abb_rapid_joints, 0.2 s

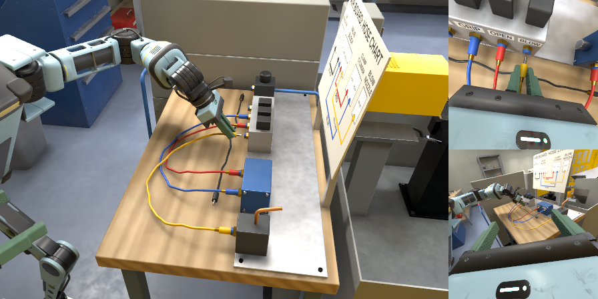R joints 72 28 -6 125 -84 69 -20, 471 -106 259, 22 97 -7, 97 -22 6, 110. L joints 114 77 -78 107 -119 68 51, 581 483 58, 56 18 -81, 30 -95 0, 13. Torso joints 295. Base. Camera 920 -319 700, -32 71 -63, 91 41 1
T_ROB_R: MoveAbsJ [72.0,27.6,-6.1,125.0,-84.1,69.4,-20.4], vmax, fine, tool0;
T_ROB_R: g_MoveTo 110.0;
T_ROB_L: MoveAbsJ [113.8,77.5,-78.4,106.9,-118.9,68.3,51.4], vmax, fine, tool0;
T_ROB_L: g_MoveTo 13.4;
Set_torso [294.5];
Set_base [0.0,0.0,0.0];

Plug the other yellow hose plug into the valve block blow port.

T_ROB_L: MoveAbsJ [113.8,76.7,-78.2,105.5,-118.9,68.0,50.8], vmax, fine, tool0;
T_ROB_L: g_MoveTo 0.0;
